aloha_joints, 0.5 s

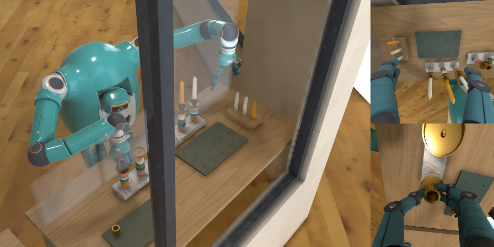R joints 71 56 -51 122 85 -101 60, 371 -156 175, 0 0 -100, 95 31 0, 21, tips 0 -21 145, 12 17 147, -12 17 146. L joints 94 81 -52 89 -76 115 -56, 445 366 394, 0 0 -100, 0 -100 0, 126, tips 0 75 145, 12 -74 147, -12 -74 147. Torso joints 480. Base. Camera 1395 -740 1432, -55 50 -67, 67 74 1
[1.634, 1.411, -0.907, 1.550, -1.333, 2.007, -0.970, 1.00, 0.000, 0.075, 0.145, 0.012, -0.074, 0.147, -0.012, -0.074, 0.147, 1.233, 0.976, -0.895, 2.131, 1.489, -1.770, 1.048, 0.16, 0.000, -0.021, 0.145, 0.012, 0.017, 0.147, -0.012, 0.017, 0.146, 0.480, 0.000, 0.000, 0.000]

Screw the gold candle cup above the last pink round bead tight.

[1.634, 1.411, -0.906, 1.550, -1.333, 2.007, -0.971, 1.00, 0.000, 0.075, 0.145, 0.012, -0.074, 0.147, -0.012, -0.074, 0.147, 1.213, 0.959, -0.868, 2.131, 1.476, -1.794, 1.872, 0.05, 0.000, -0.011, 0.142, 0.012, 0.008, 0.144, -0.012, 0.010, 0.144, 0.480, 0.000, 0.000, 0.000]
